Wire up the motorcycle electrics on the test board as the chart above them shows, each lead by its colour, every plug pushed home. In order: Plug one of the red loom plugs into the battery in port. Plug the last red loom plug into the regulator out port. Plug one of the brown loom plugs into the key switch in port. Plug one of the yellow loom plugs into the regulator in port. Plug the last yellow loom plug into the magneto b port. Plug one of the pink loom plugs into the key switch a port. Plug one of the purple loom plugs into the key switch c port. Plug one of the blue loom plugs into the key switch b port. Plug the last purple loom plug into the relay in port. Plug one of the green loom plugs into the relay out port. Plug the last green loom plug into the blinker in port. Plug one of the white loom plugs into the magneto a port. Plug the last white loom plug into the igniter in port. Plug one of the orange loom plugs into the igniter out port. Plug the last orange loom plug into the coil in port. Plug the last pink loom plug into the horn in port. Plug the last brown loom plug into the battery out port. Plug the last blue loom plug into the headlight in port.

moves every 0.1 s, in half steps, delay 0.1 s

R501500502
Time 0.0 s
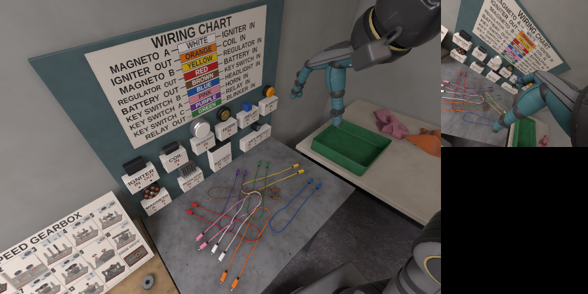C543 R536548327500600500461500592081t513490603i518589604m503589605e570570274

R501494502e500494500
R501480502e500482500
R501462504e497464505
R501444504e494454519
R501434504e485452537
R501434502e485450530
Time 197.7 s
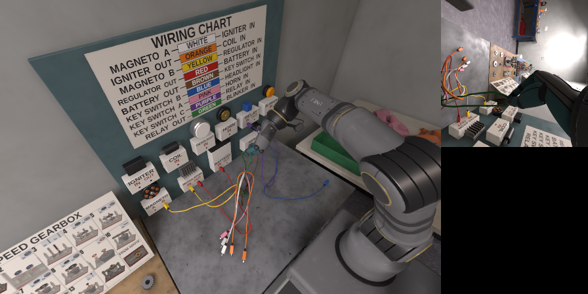C543 R510607361440576525461500408000t513534605i514542605m505538553e560560298

R491474497
R496486499501494502500
hold
hold
hold
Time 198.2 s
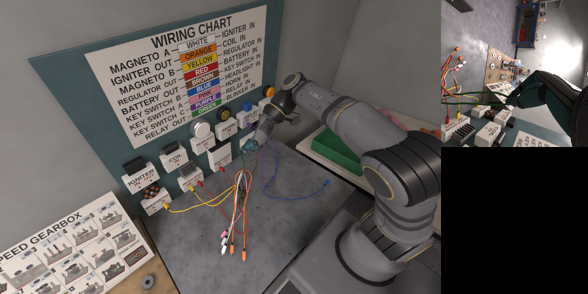C543 R509603360437574522468500405000t513534605i514542605m505538553e562559300

hold
hold
hold
hold
hold
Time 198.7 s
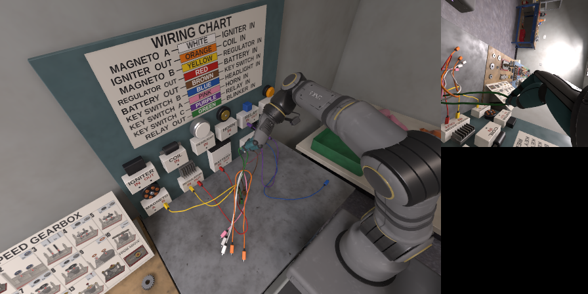C543 R509603360437574522468500405000t513534605i514542605m505538553e562559300

hold
hold
hold
hold
hold
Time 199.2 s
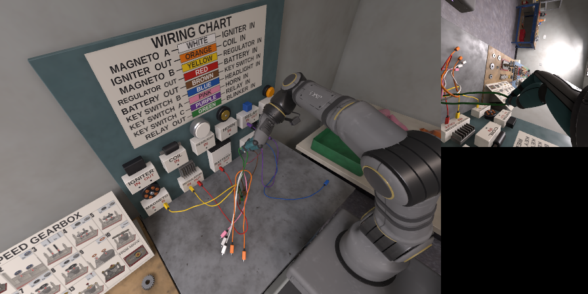C543 R509603360437574522468500405000t513534605i514542605m505538553e562559300

hold
hold
hold
hold
R499500503
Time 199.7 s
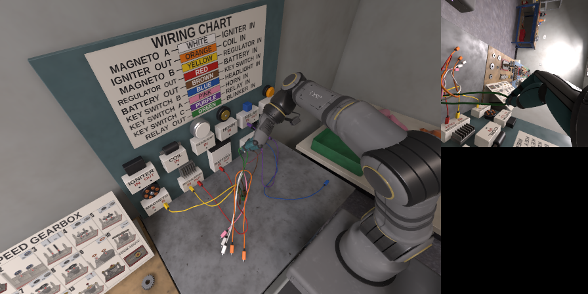C543 R509603360437574522468500405000t513534605i514542605m505538553e562559300

hold
hold
hold
R503498501
hold
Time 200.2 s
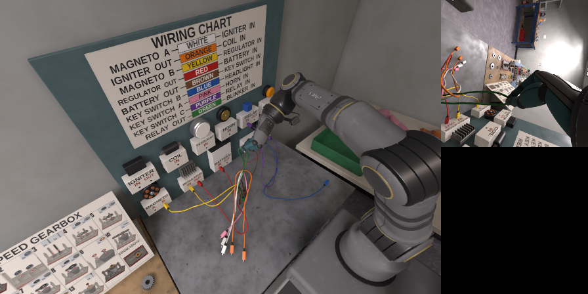C543 R508603360437574522468500405000t513534605i514542605m505538553e561559300

hold
hold
hold
hold
hold
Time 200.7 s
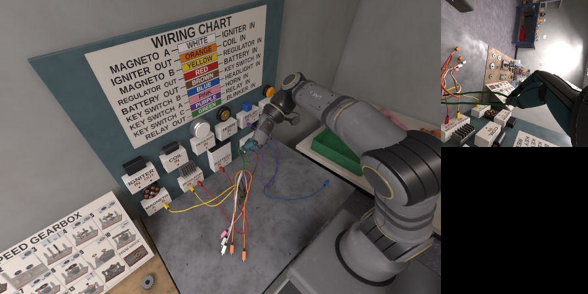C543 R509603360437574522468500405000t513534605i514542605m505538553e562559300

hold
hold
hold
hold
hold
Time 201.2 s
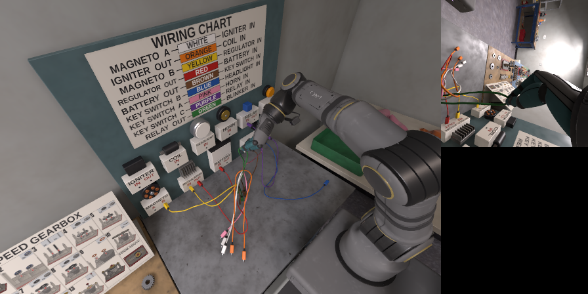C543 R509603360437574522468500405000t513534605i514542605m505538553e562559300

hold
hold
hold
hold
hold
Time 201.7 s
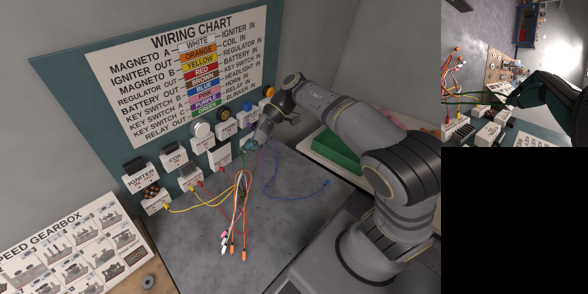C543 R509603360437574522468500405000t513534605i514542605m505538553e562559300

hold
hold
hold
hold
hold
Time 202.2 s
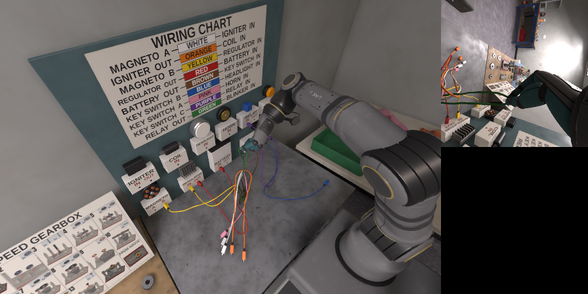C543 R509603360437574522468500405000t513534605i514542605m505538553e562559300

hold
hold
hold
hold
hold
